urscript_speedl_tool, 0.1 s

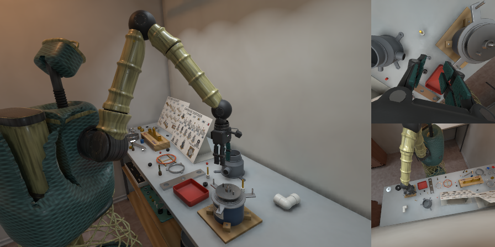R 135 474 870, 0 100 -2, -60 -1 -80, 42. Base. Camera 667, -2 32 95, 100 7 0

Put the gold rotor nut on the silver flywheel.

speedl(in_tool([-0.166, -0.212, 0.026, 0.01, 0.03, -1.07]), a=5)
rq_move(160)
set_base([0.000, 0.000, 0.00])
